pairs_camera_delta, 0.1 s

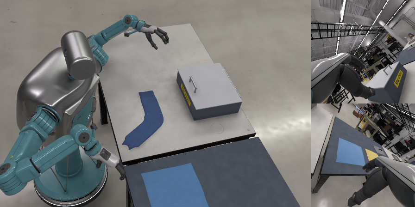R -181 268 1388, -6 66 74, 92 33 -22, 93, tips 15 -7 124, 22 101 125, 4 101 125. L 27 -319 1865, 55 81 19, -62 25 74, 67, tips 15 -6 124, 21 -88 126, 4 -88 125. Base. Camera 1379, 6 -66 -75

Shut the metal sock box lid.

R: position x=+0 y=+0 z=+0 middle middle_x=+0 middle_y=-1 middle_z=+0 | L: position x=-2 y=-2 z=-1 rotation rx=+0.0 ry=+0.1 rz=+0.1 grip=+29 thumb thumb_x=+0 thumb_y=+17 thumb_z=-1 index index_x=+0 index_y=-17 index_z=-1 middle middle_x=+0 middle_y=-17 middle_z=+0 | base forward=+0 left=+0 turn_left=+0.0
